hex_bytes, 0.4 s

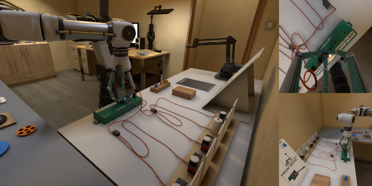R -74 311 616, 0 100 0, -86 0 50, 21, tips 0 -17 200, 15 9 200, -14 9 201. Camera 358, 1 40 91, 100 -1 0

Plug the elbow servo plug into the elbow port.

800800800800800800FCE80086B7DF7CA7E57ED86D7BF7E4
